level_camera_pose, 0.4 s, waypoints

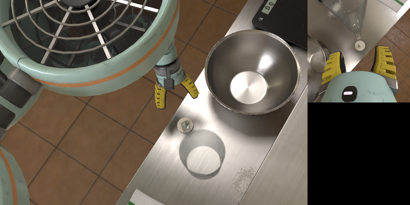R -82 1021 392, 16 82 -55, -96 -1 -29, 66. Camera 2060, -13 93 35, 99 14 0
R479755348516582445404499471066

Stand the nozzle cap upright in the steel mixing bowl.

R480773346516582445404499471065
